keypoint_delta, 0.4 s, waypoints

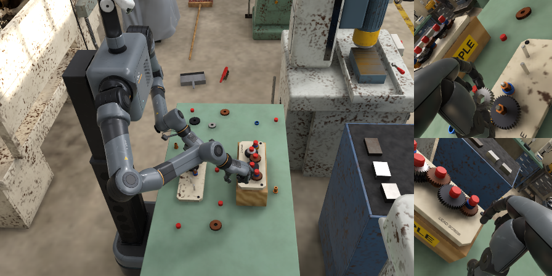R 69 1195 969, 0 100 0, 100 0 3, 43, tips 17 6 120, 27 87 121, 6 44 75, -13 40 67. L -119 1286 1176, 1 100 0, -85 1 53, 21, tips 16 -21 107, 26 -71 108, 6 -45 64, -13 -42 56. Base. Camera 1358, -4 70 71, 100 5 0

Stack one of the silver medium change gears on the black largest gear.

R500500500494500499503501499t500500500i500500500m500500500r500500500 L487526497510500491485500509t503488497i499513496m500500500r500500500 B500500500
